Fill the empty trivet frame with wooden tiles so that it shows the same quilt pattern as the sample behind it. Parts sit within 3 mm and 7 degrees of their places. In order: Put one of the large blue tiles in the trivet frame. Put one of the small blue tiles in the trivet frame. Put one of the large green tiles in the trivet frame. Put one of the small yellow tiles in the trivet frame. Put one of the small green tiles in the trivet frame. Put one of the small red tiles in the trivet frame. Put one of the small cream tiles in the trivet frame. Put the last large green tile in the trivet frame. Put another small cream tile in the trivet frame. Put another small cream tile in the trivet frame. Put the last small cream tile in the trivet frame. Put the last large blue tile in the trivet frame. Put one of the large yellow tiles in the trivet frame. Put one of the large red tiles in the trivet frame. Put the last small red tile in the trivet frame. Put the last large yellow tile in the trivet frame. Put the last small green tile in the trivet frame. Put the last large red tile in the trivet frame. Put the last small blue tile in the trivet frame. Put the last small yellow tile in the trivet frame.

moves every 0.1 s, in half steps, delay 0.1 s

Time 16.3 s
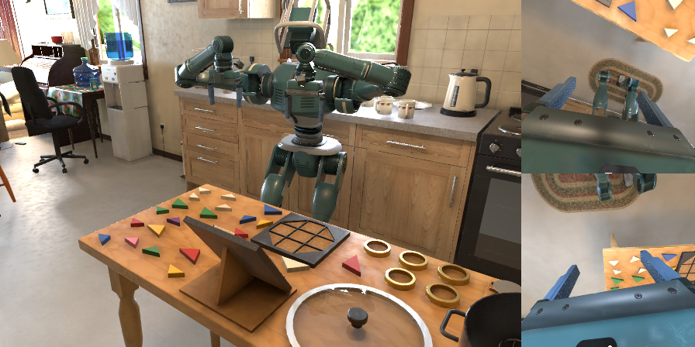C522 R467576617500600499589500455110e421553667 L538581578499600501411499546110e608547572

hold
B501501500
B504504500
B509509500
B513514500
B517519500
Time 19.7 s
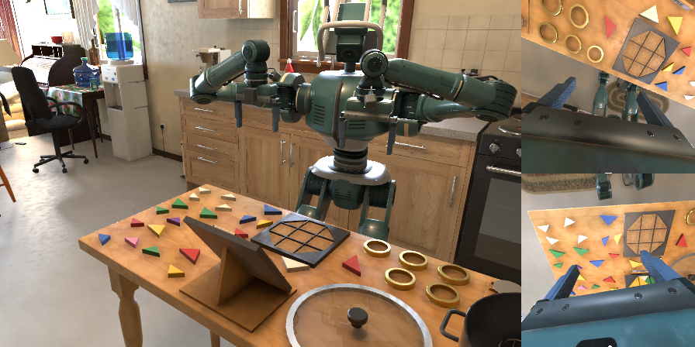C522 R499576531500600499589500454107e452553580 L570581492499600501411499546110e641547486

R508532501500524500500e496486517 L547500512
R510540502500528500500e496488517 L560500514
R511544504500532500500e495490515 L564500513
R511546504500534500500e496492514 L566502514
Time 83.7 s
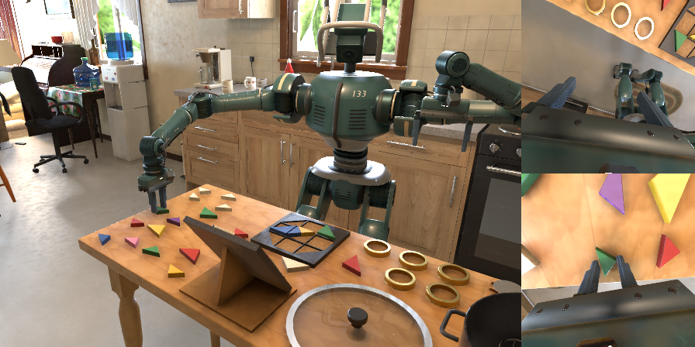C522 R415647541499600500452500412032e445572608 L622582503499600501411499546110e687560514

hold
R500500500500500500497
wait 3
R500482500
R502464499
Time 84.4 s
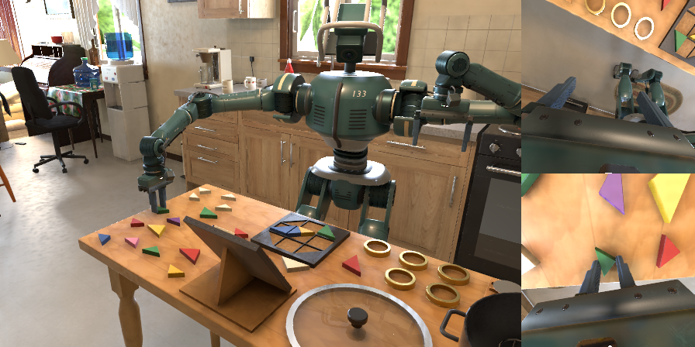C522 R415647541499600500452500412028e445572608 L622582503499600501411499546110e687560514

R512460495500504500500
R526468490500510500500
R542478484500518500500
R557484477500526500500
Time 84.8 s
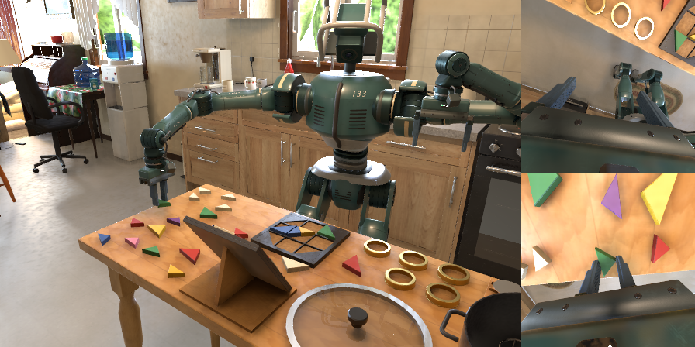C522 R418640540499600500449500414028e444570610 L622582503499600501411499546110e687560514

R573490471500532500500
R584496469502534499500
R589500468502536499500
R589500465500538500500e502494469
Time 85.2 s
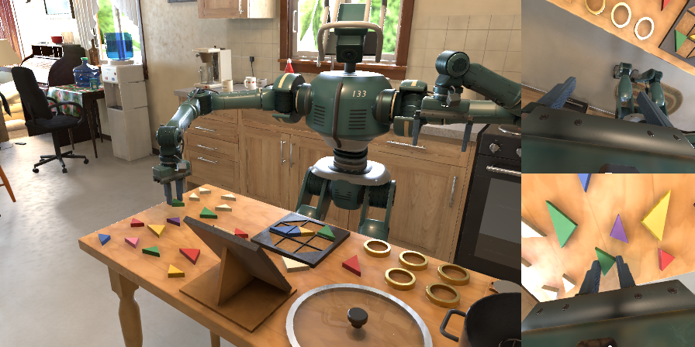C522 R433637534499600500431500428028e445570608 L622582503499600501411499546110e687560514

R590500466500538500500
R591498468500538500500
R590500466500538500500
R589502465500538500500
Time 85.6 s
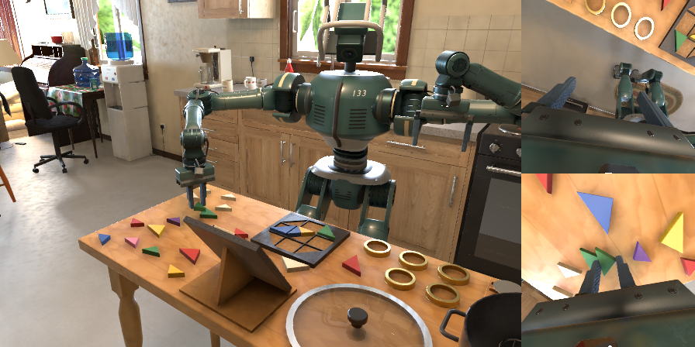C522 R452637526499600501413500450028e445569601 L622582503499600501411499546110e687560514

R590504466499538498500
R590504466499538498500
R589502468500538500500e518500442
R589502468500538500500
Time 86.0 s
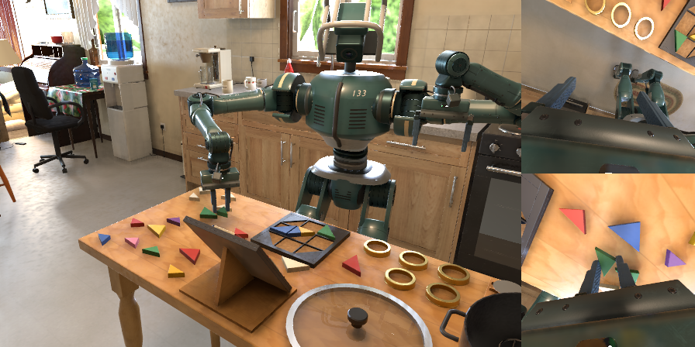C522 R472638519499600501403500476028e448571589 L622582503499600501411499546110e687560514

R591500468499538498500
R593502469500538497500
R589500468500538500500
R589498465500538500500
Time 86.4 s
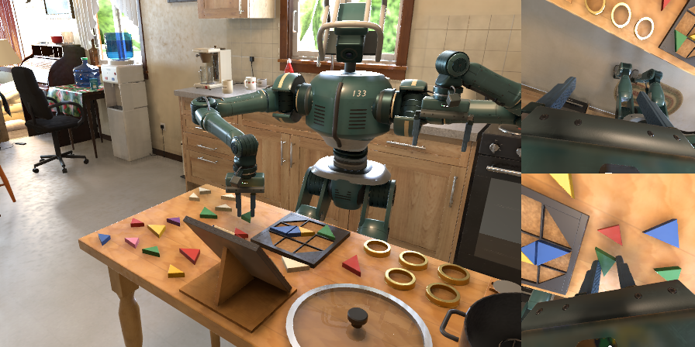C522 R491638512500600501400500504028e453572576 L622582503499600501411499546110e687560514

R587500466500538500500
R590502469500538500500
R591500471499538498500e554502440
R590498469499536498500
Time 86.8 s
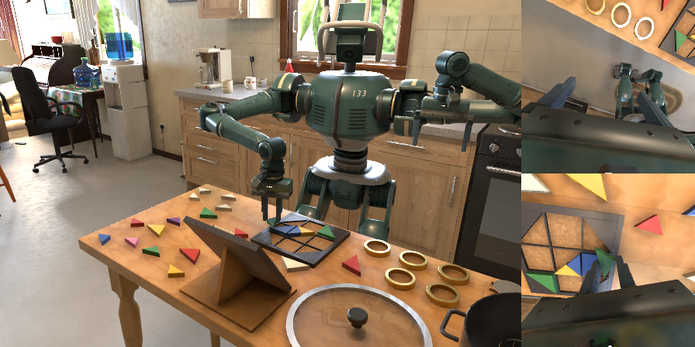C522 R510638505500600501405499532028e463573561 L621582503499600501411499546110e687560514

R580500470500534500500
R567504473500528500500
R548506479499520498500
R532510485499514498500
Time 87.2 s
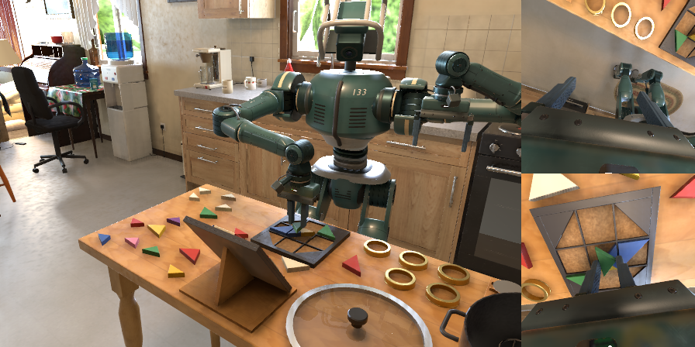C522 R527639499500600501416499554028e475574550 L622582503499600501411499546110e687559514

R515510492500508500500
R503510497
R499508498
hold
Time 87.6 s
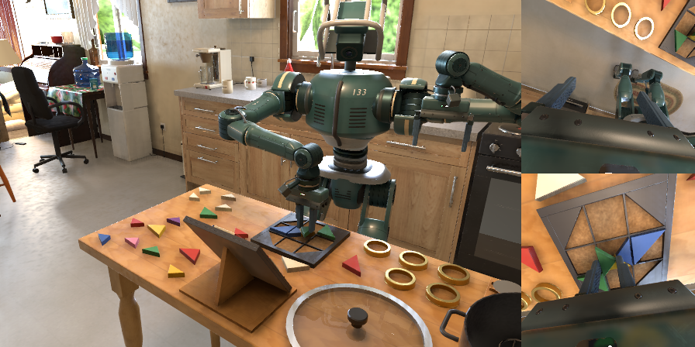C522 R532641497500600501420500560028e479576548 L622582503499600501411499546110e687559514

R500502500
hold
R500500500
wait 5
R503502500
R503504500
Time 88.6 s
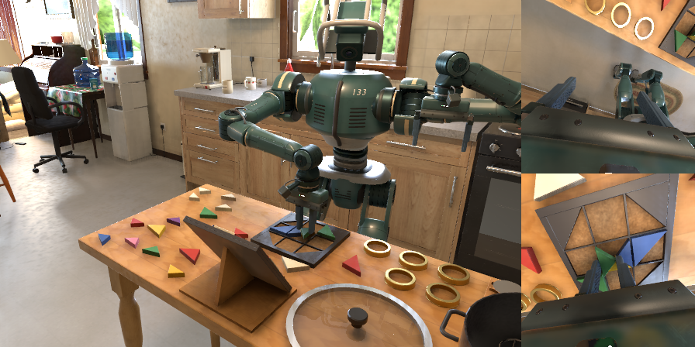C522 R532641496501600501420500560028e479576548 L622582503499600501411499546110e687559514

R501508502
R500510500
R500510500
R498508501
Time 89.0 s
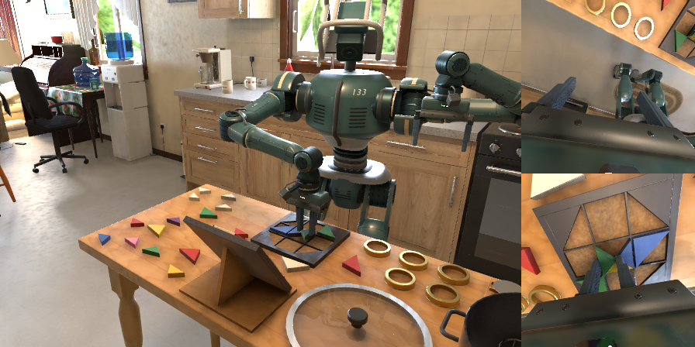C522 R532643496501600501420500560028e479577548 L622582503499600501411499546110e687559514

R498506501
hold
hold
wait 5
R502502499500498500500
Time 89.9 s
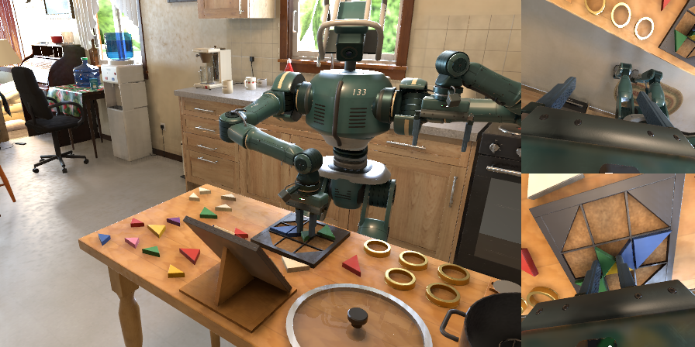C522 R532644497501600501420500560028e479577548 L622582503499600501411499546110e687559514

R500502497
hold
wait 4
R500500500498500501504
hold
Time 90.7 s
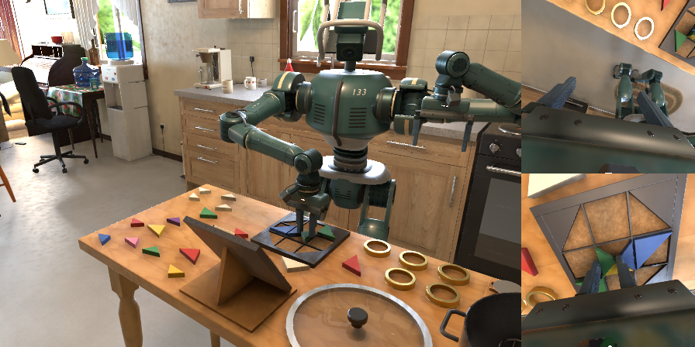C522 R532644496501600501420500559028e479578548 L622582503499600501411499546110e687559514

R500500500500500500500
hold
R500498500
R500494500
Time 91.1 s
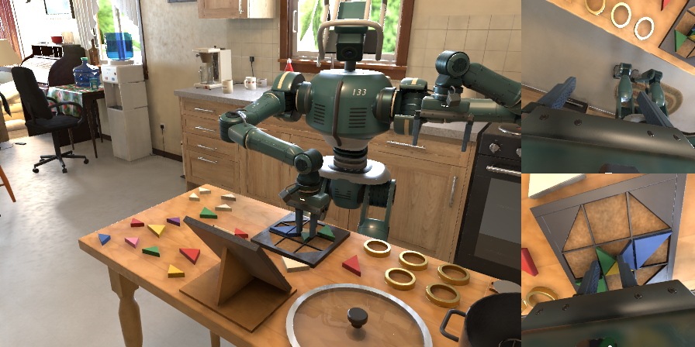C522 R532644496500600501420500559032e479577548 L622582503499600501411499546110e687559514

R500490500
R500486500
R500486500
R500488500
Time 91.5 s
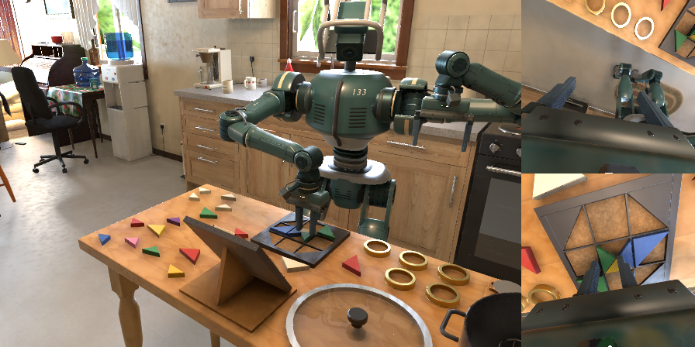C522 R532642496500600501420500559032e479577548 L622582503499600501411499546110e687559514

hold
hold
hold
R496494501500506500508
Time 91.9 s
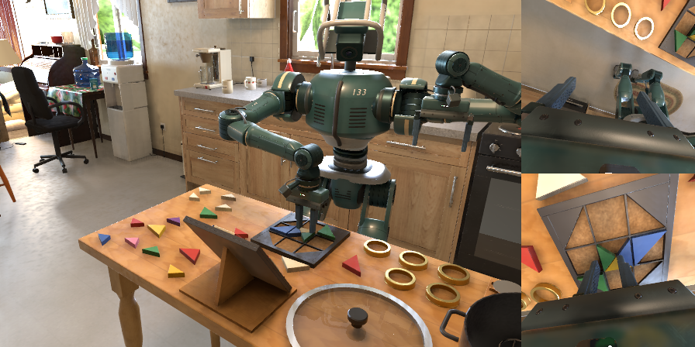C522 R532641496500600501420500559032e479576548 L622582503499600501411499546110e687559514

R490488501500512500500
R482488500500518500500
R474494501500524500500
R469498504500530500500
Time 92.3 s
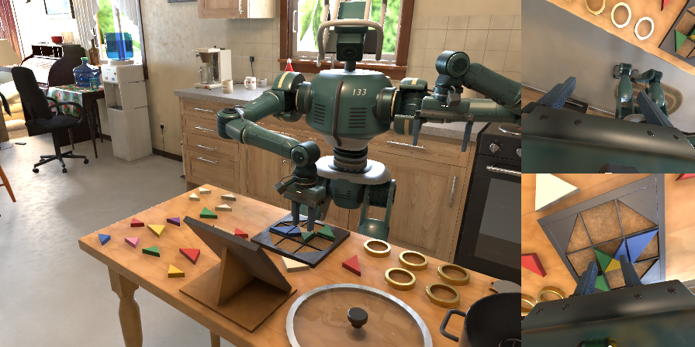C522 R529639497500600501426500567040e477575549 L622582503499600501411499546110e687559514

R464500505500536500500
R463500506500538500500
R460500506500538500500
R460500506500538500500
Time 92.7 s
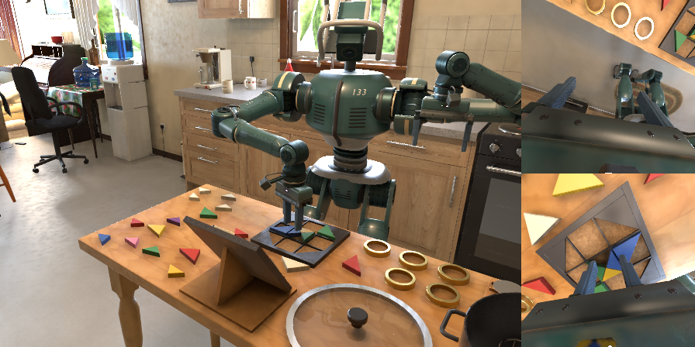C522 R522638498501600500446500584040e472575552 L622582503499600501411499546110e687559514

R461500505500538500500
R463500506500538500500
R463500506500538500500
R463500506501538502500
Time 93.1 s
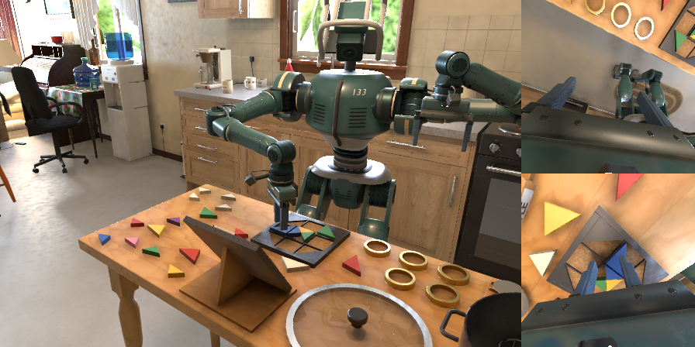C522 R513639499501600500473500596040e467575557 L622582503499600501411499546110e687559514

R464500505501538502500
R463500503500538500500
R461500505500538500500
R463500503500538500500
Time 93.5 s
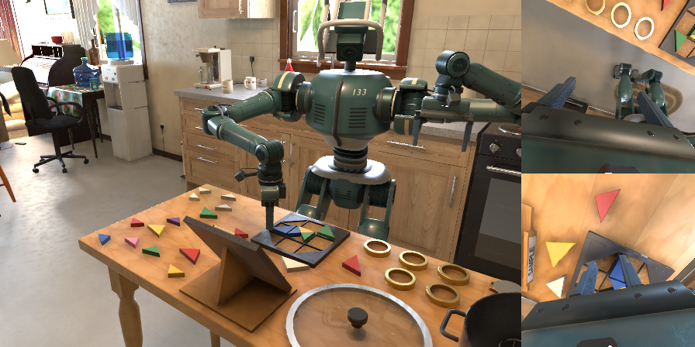C522 R505638501501600500502500600040e464575561 L622582503499600501411499546110e687559514

R464500505500536500500
R464500505500536500500
R463500506500538500500
R463500506500538500500
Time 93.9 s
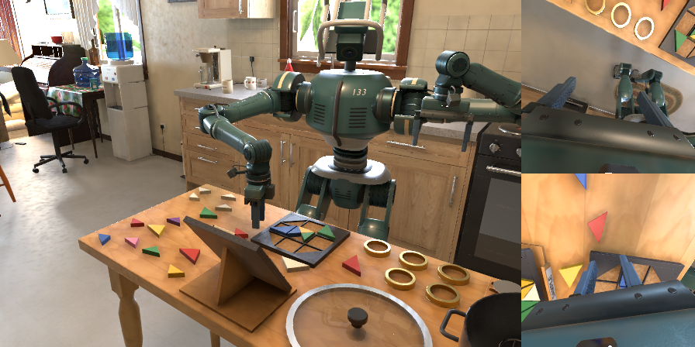C522 R498638502501600500530500596040e460576565 L622582503499600501411499546110e687559514

R461500505500538500500
R463500503500538500500
R463502503500536500500
R466506503500532500500
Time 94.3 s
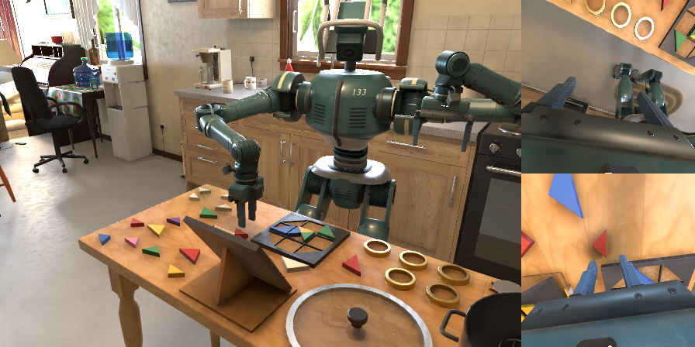C522 R490638503501600500556500583040e458576569 L622582503499600501411499546110e687559514

R473512502500528500500
R480518502500522500500e495500507
R486524502500514500500
R491528502500506500500
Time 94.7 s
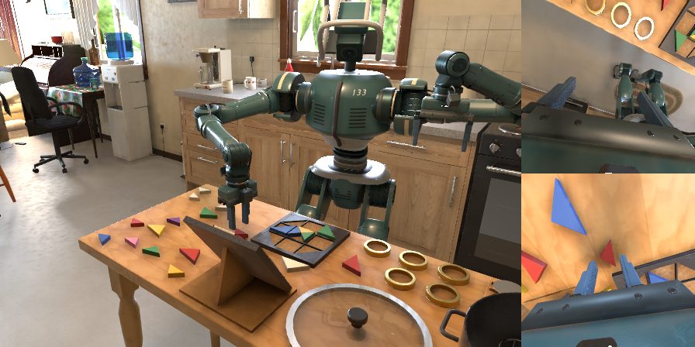C522 R484642503501600500570500571040e456576572 L622582503499600501411499546110e687560514

R498528501500502500500
R500522500
R502514499
hold
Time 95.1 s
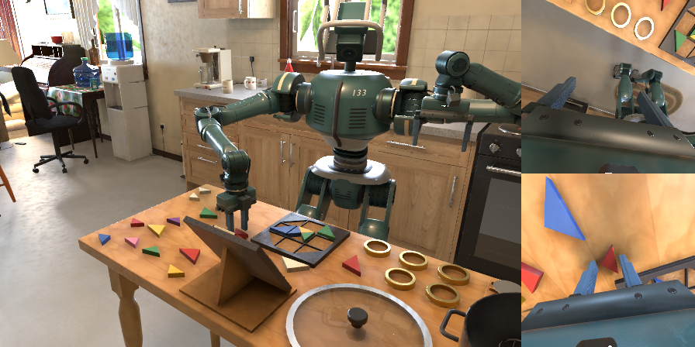C522 R484647503501600499572500570040e456578572 L622582503499600501411499546110e687560514

R500502500
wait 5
R500500500500500500497
hold
hold
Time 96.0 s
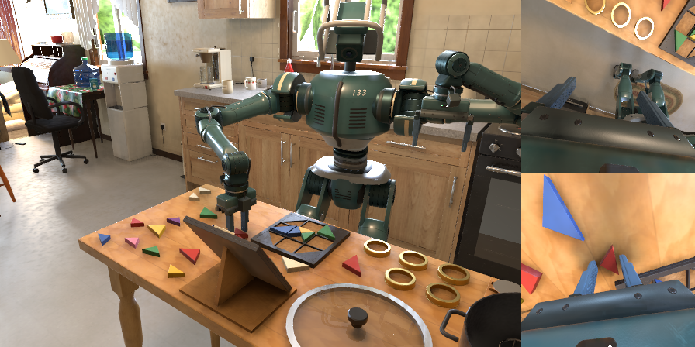C522 R484647503501600499572500570040e456579572 L622582503499600501411499546110e687560514

R500500500500500500497
hold
R500500500500500500497
hold
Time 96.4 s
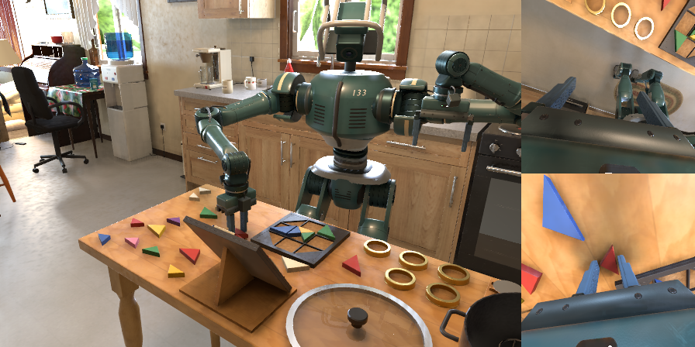C522 R484647503501600499572500570034e456579572 L622582503499600501411499546110e687560514

R500500500500500500497
hold
R500500500500500500497
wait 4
R500482500
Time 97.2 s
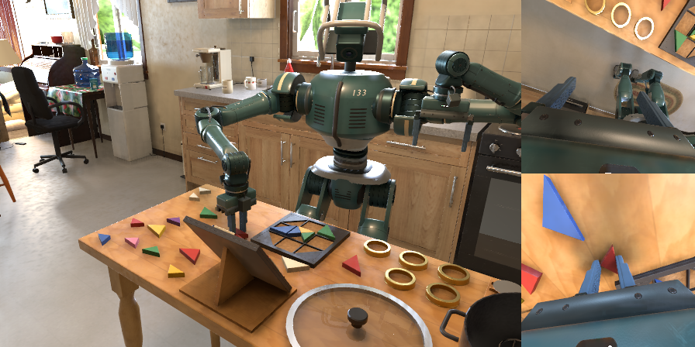C522 R484647503501600499572500570029e456579572 L622582503499600501411499546110e687560514

R500466500
R500460500500496500500
R503468500500490500500
R507476499500482500500
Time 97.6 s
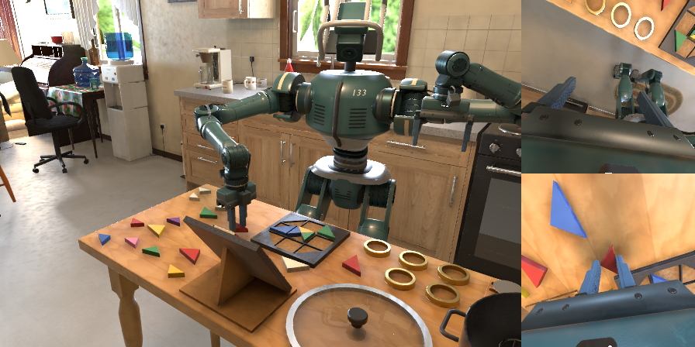C522 R484642504501600499571500571028e456576572 L622582503499600501411499546110e687560514

R511486498500474500500
R516492497500468500500
R517498498500464500500
R517500498500462500500
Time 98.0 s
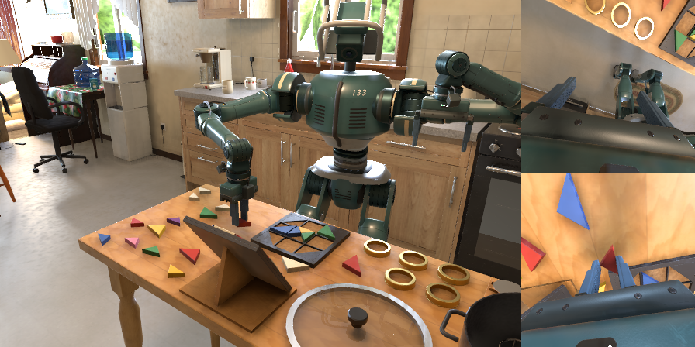C522 R486638503501600499557500582028e456575571 L622582503499600501411499546110e687560514

R516500497500462500500
R517500495500464500500
R519500497500464500500
R519498497500462500500
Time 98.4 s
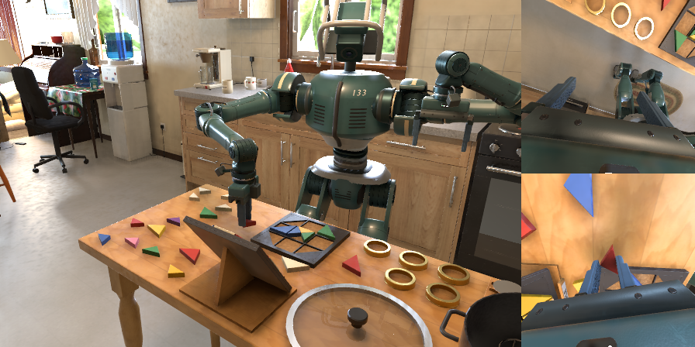C522 R490638503501600500532500595028e457575569 L622582503499600501411499546110e687560514

R519498497500462500500
R519500497500462500500
R519500497500462500500
R517500495500464500500
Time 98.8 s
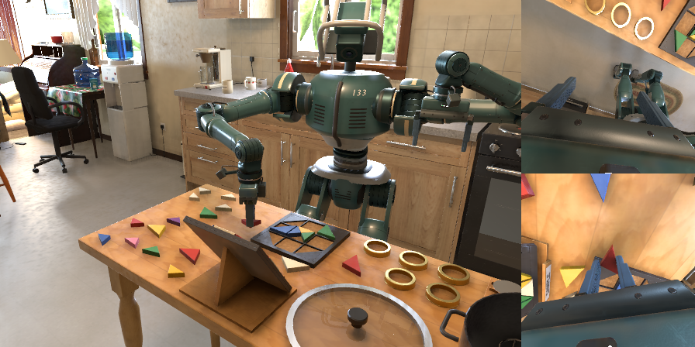C522 R493638502501600500503500600028e459575567 L622582503499600501411499546110e687560514

R517500495500464500500
R517502498500462500500
R517502498500462500500
R519502497500462500500
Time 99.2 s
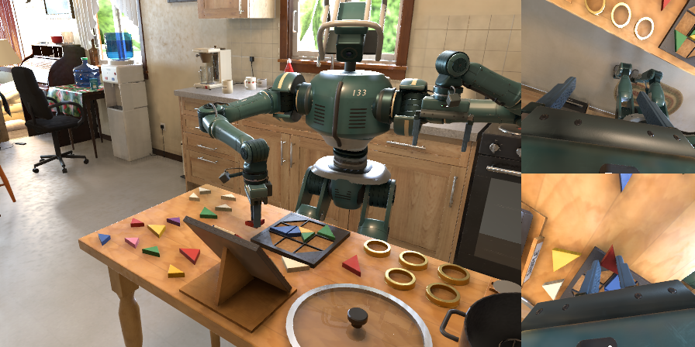C522 R497638501501600500475500597028e460575565 L622582503499600501411499546110e687560514

R517500495500462500500
R517500495500462500500
R517502498500464500500e508492491
R517502498500464500500
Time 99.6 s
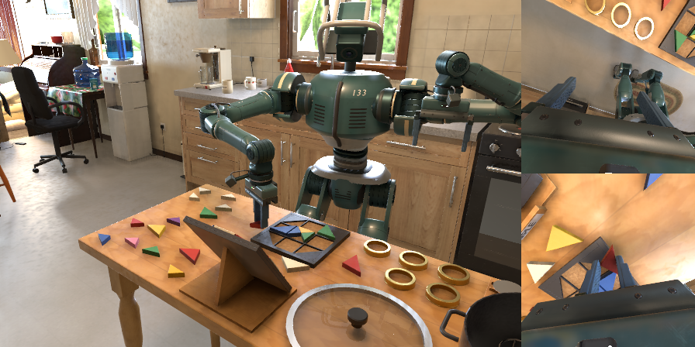C522 R501638500501600501449500586028e462575563 L622582503499600501411499546110e687560514

R517500498500462500500
R517500498500462500500
R517500498500462500500
R519500497500462500500
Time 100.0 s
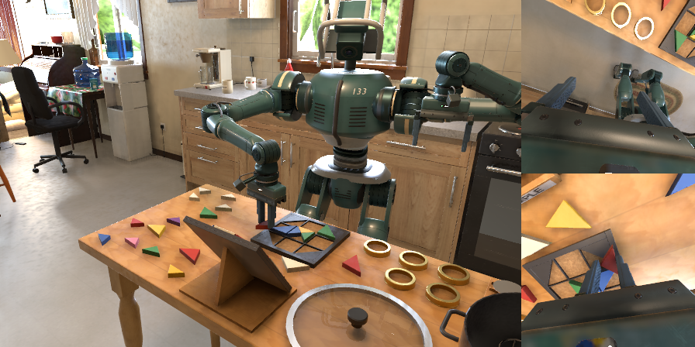C522 R504638499500600501427500568028e463574561 L622582503499600501411499546110e687559514

R519498497500462500500
R517498495500464500500
R516498497500464500500
R517500498500462500500
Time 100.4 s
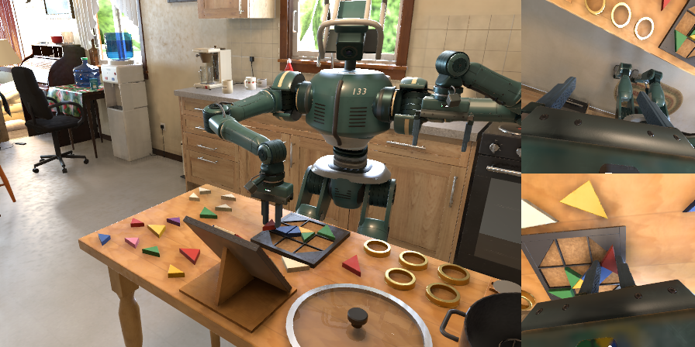C522 R508638498500600501411499545028e465574559 L622582503499600501411499546110e687559514

R517500498500462500500
R519500497499462498500
R519500497499462498500
R519500497500462500500
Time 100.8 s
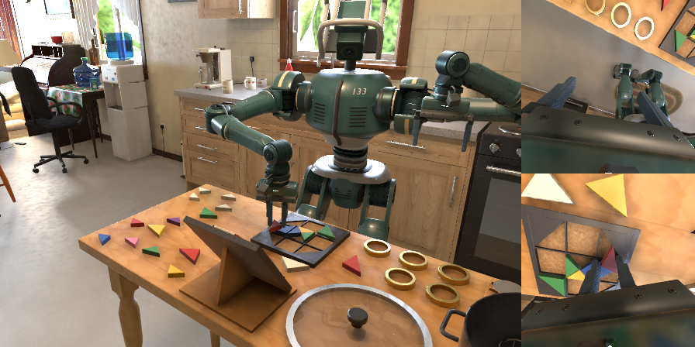C522 R512638498500600501402500518028e467573557 L622582503499600501411499546110e687559514

R517500495500464500500
R516500497500464500500
R516500497500464500500
R516498497500462500500
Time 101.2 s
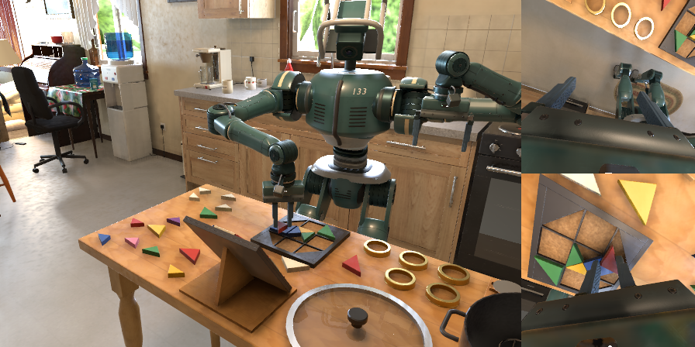C522 R516638497500600501401500489028e469573555 L622582503499600501411499546110e687559514

R517498495500462500500
R519500497500464500500
R520500498500462500500
R519500497500462500500
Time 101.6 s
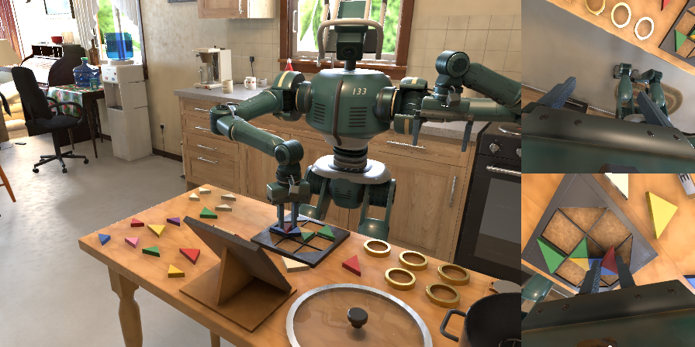C522 R519638496500600501407500462028e471573553 L622582503499600501411499546110e687559514

R516500497500464500500
R519500497500462500500
R516500497500464500500
R509500498500478500500
